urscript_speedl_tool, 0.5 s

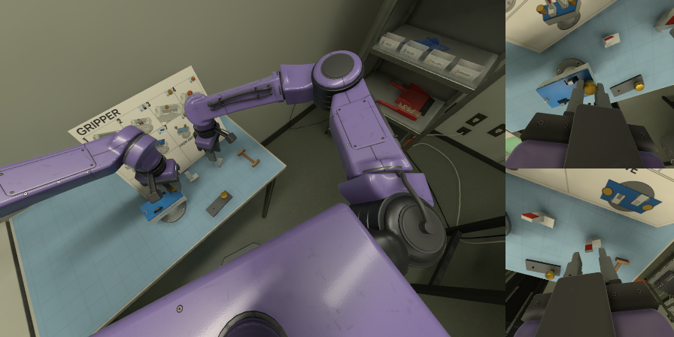R -143 543 379, 0 100 0, 24 0 97, 34. L -253 514 229, 0 100 0, 99 0 16, 24. Camera 627, 0 87 50, 100 0 0

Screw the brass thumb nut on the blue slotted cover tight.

speedl(in_tool([0.000, 0.000, 0.000, 0.00, 0.00, 0.00]), a=5) # right
rq_move(162) # right
speedl(in_tool([0.000, 0.002, 0.000, 0.00, 0.00, 0.01]), a=5) # left
rq_move(151) # left
